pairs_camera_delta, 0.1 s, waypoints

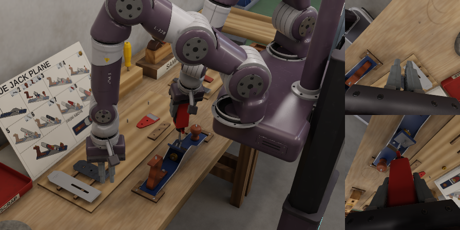R 27 -14 1382, -16 55 82, -95 15 -28, 46. L -172 162 1152, -5 80 59, -99 5 -16, 13. Base. Camera 1836, 5 -80 -59

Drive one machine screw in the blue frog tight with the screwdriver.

R: position x=+0 y=-1 z=+0 rotation rx=-0.4 ry=-0.9 rz=-0.3 grip=-10 | L: position x=+0 y=+0 z=+0 | base forward=+0 left=+1 turn_left=+0.0
